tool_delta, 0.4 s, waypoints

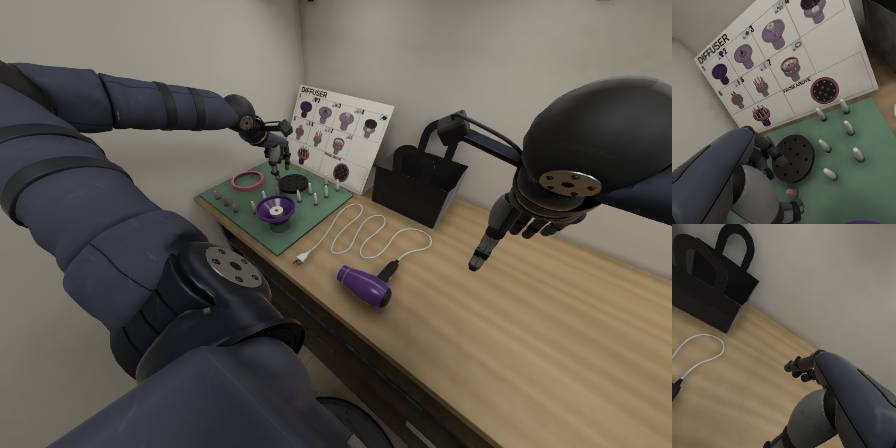R 241 261 227, 0 100 0, 76 0 65, 96, tips 15 -12 123, 21 106 124, 4 106 125, -13 107 122, -28 104 102. L -164 365 605, 1 100 -1, -31 -1 -95, 27, tips 15 -17 124, 15 -76 126, 7 -43 74, -10 -41 66, -21 -39 60. Base. Head 49 44. Camera 496, 0 70 71, 100 0 0

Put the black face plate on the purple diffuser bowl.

R500500500 L481424509501500483500t500501500i500500500m500500499r500500500l500500500 B500500500
